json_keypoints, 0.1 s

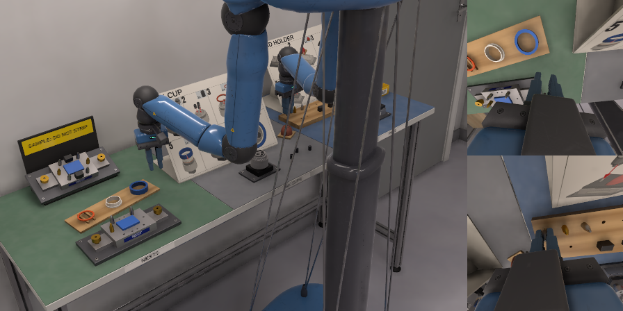R 405 -401 42, 0 0 -100, -18 -98 0, 10. L 418 277 117, 0 0 -100, -50 -87 0, 18. Base. Camera -748 1186 968, 59 -64 -50, -75 -65 -5
{"right": {"points": [404.9, -401.5, 162.5, 407.9, -386.5, 42.5, 402.5, -416.2, 42.5]}, "left": {"points": [417.4, 277.7, 236.8, 408.0, 261.0, 116.8, 427.1, 294.0, 116.8]}, "base": [0.0, 0.0, 0.000]}

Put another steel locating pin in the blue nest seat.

{"right": {"points": [402.4, -398.2, 204.2, 404.5, -388.1, 84.2, 401.0, -407.9, 84.2]}, "left": {"points": [417.2, 278.0, 236.8, 407.9, 261.2, 116.9, 427.0, 294.3, 116.8]}, "base": [0.1, -0.1, 0.000]}
